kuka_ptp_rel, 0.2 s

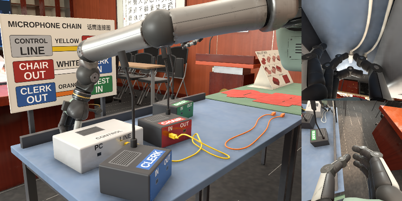R joints 94 53 -78 55 -73 39 113, 704 -343 1102, 36 72 -59, 93 -29 22, 4, tips 0 -12 145, 23 10 147, 0 10 147, -23 10 147. L joints 78 40 -90 45 -67 -18 78, 688 497 800, 19 27 -94, -95 29 -11, 9, tips 0 12 145, 23 -69 147, 0 -15 148, -23 19 112. Torso joints 707. Base. Camera -43 1038 1135, 57 -79 -22, -81 -58 0

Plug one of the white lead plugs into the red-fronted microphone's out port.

R: PTP_REL {A1 -0.02, A2 0.08, A3 0.07, A4 0.13, A5 0.01, A6 -0.03, A7 0.05}
R: GRIP(4.8)
L: PTP_REL {A1 0.01, A2 0.09, A3 0.02, A4 0.18, A5 -0.03, A6 -0.05, A7 0.08}
L: GRIP(0.0)
L: SET_thumb({thumb_x 0.0, thumb_y 1.3, thumb_z -1.5})
